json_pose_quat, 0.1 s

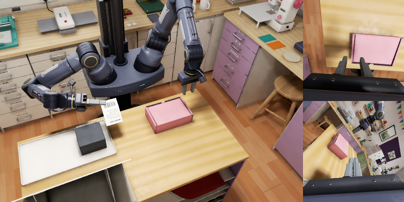R 399 -220 189, 31 94 -16, 48 -1 88, 0. L 463 188 173, 0 1 -100, -2 -100 -1, 34. Base. Camera 1211 -355 1051, -62 29 -73, 40 92 2
{"right": {"position": [0.399, -0.220, 0.189], "rotation": [0.051, -0.293, -0.701, -0.648], "gripper": 0.000}, "left": {"position": [0.463, 0.188, 0.173], "rotation": [0.005, -1.000, 0.012, -0.002], "gripper": 0.034}, "base": [0.000, 0.000, 0.000]}

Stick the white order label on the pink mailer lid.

{"right": {"position": [0.393, -0.155, 0.191], "rotation": [0.035, -0.281, -0.701, -0.654]}, "left": {"position": [0.463, 0.188, 0.172]}}
